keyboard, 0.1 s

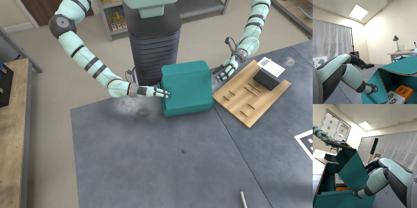R 14 617 385, 72 66 19, 66 -57 -49, 60, tips 13 4 104, 18 78 105, 3 75 105. L 254 562 445, -76 57 -31, 6 53 84, 58, tips 12 -4 104, 18 -75 105, 4 -75 106. Base. Camera 1483, -1 88 47, 100 2 0

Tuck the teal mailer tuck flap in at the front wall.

R> x2 index 0 -1 0 L> a2 r6 w4 i2 q2 l1 z2
